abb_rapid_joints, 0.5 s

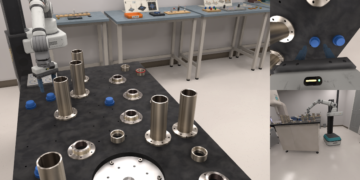R joints 106 65 58 0 57 -30, -140 -678 857, 0 0 -100, -97 -24 0, 58. Torso joints 545. Base. Camera -377 -1839 1420, 48 74 -46, 84 -54 -1
MoveAbsJ [106.5,64.7,58.5,0.1,57.1,-30.2], vmax, fine, tool0;
g_MoveTo 58.0;
Set_torso [544.6];
Set_base [0.0,0.0,0.0];

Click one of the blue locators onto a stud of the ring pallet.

MoveAbsJ [106.3,67.8,57.1,0.2,55.3,-30.1], vmax, fine, tool0;
